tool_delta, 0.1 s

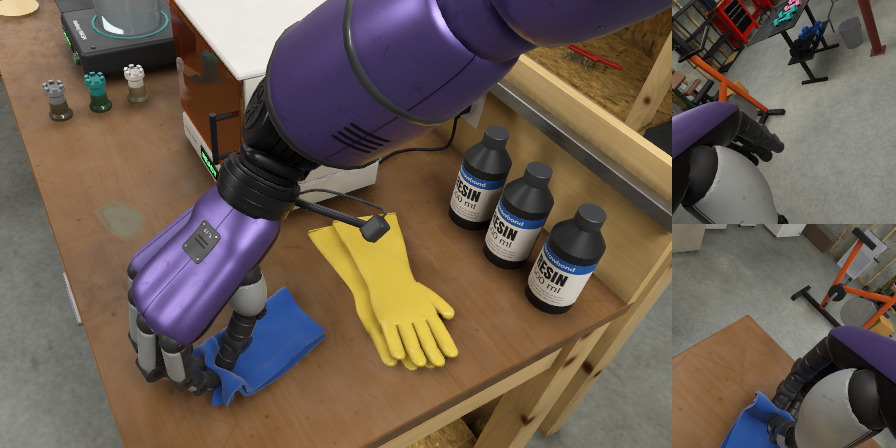R -98 675 415, 5 100 5, -75 7 -66, 3, tips 28 72 212, 37 101 217, 7 103 216, -22 104 213, -48 107 191. L -417 544 -253, 0 100 0, 97 0 -26, 168, tips 26 19 216, 37 -182 218, 7 -183 219, -22 -184 213, -49 -181 180. Camera 1582, 6 70 71, 100 -8 0

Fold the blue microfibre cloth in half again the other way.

R500497501500500500497t500510497i499490498m500497500r500498500l500498500 L500500500
